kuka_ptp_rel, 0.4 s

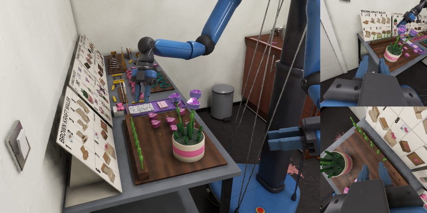R joints -11 30 76 18 -84 -40, 669 -33 212, 31 37 -88, 79 -61 2, 30. L joints 60 12 90 73 -106 -82, 451 450 257, 70 -63 -34, -67 -74 0, 30. Torso joints 832. Base. Camera 899 829 660, -30 -83 -48, -93 37 -6

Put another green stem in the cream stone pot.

R: PTP_REL {A1 3.52, A2 0.42, A3 -11.03, A4 3.08, A5 12.10, A6 -2.00}
